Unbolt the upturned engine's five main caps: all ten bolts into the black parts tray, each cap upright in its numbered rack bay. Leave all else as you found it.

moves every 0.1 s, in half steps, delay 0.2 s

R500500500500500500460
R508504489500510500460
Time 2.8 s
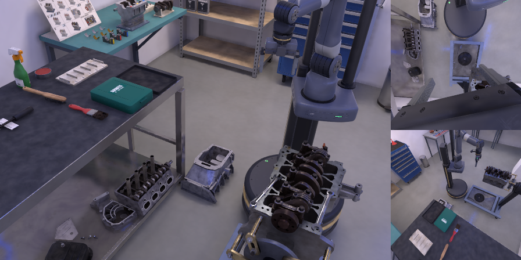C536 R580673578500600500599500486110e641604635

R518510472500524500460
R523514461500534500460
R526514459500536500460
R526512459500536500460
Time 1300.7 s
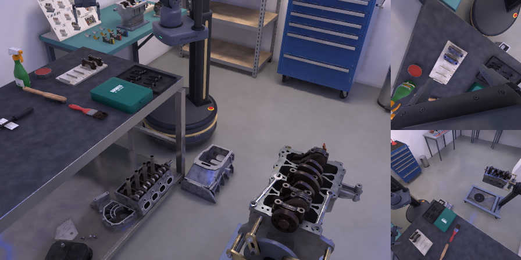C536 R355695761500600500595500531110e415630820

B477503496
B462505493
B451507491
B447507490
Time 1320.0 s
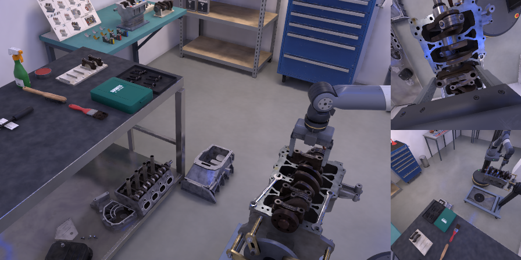C536 R592697482500600500589500455095e676632479

R504486501
hold
hold
hold
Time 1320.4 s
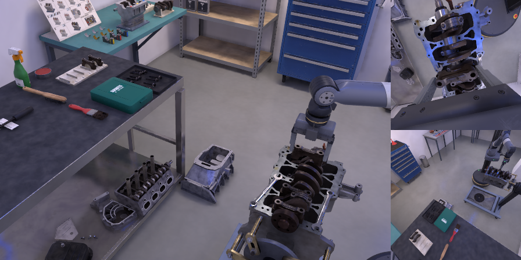C536 R592695482500600500589500455095e677632479

B499497501
B497486502
B494472505
B491459508
B488450510
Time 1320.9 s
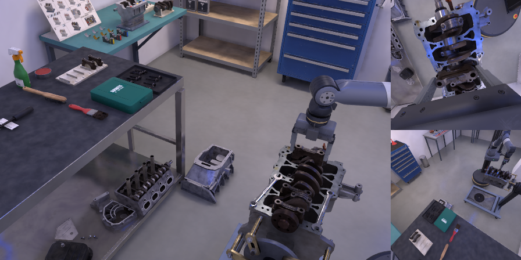C536 R594695484501600500589500455095e679632484

B487444511
B487442511
B488445510
B489453509
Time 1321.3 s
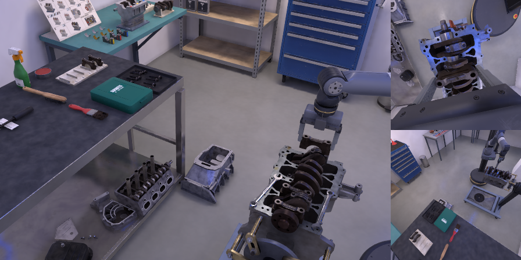C536 R605695499500600500591500458095e690632502

B491464507
B495477504
B498489502
B500490502
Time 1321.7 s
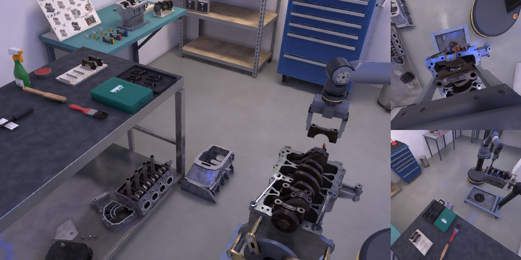C536 R613695513500600500592500460095e698632515

B502479504
B503464507
B504452509
B505444510
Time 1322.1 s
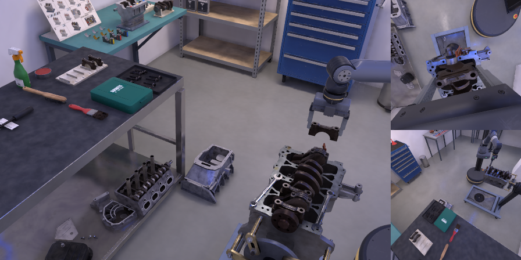C536 R614695519500600500592500461095e699632523

B505441510
B505442510
B505447510
B504456508
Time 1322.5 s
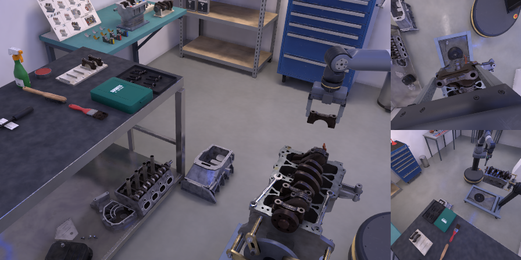C536 R617695537500600500593500464095e702632546

B503468506
B501481504
B501493501
B501497500
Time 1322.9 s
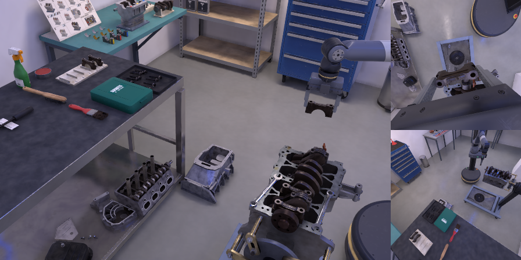C536 R619695551500600500594500466095e703632559

B503494501
B505489503
R501496506 B507486503
B508482504
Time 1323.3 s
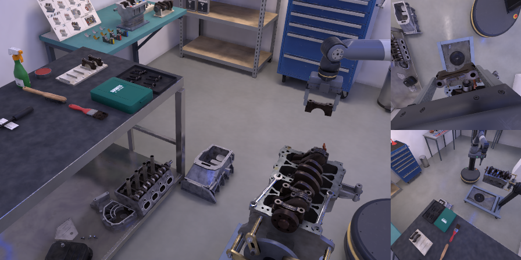C536 R619695552500600500594500466095e702632561

B510479505
B511475506
B513471506
B514468507
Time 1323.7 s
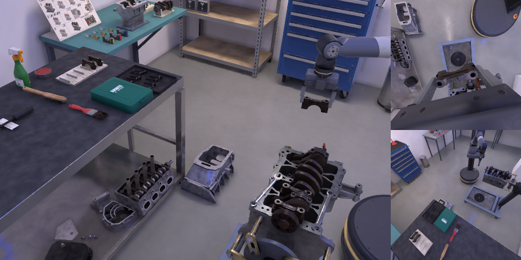C536 R616695559500600500595500468095e700632570

B516465508
B518462508
B520458509
B521456510
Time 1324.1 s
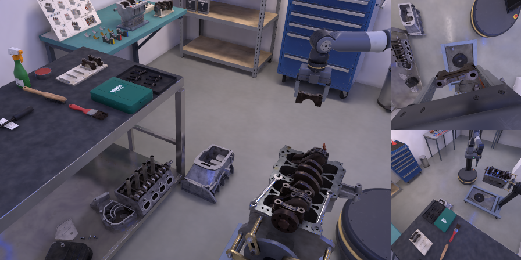C536 R611695572500600500595500470095e695632584

B522453510
B523450510
B524448511
B526445513
